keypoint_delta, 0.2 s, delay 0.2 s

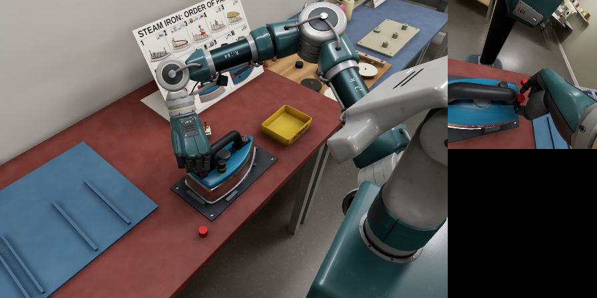R -55 603 514, 1 100 0, 35 0 -94, 15, tips 15 26 124, 15 68 126, 7 43 74, -10 41 66, -22 40 59. Base. Camera 707, 0 72 69, 100 0 0

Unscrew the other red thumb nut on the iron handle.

R501500501502500493497500505t500505500i500494500m499500500r500500500l500500499 B500500500
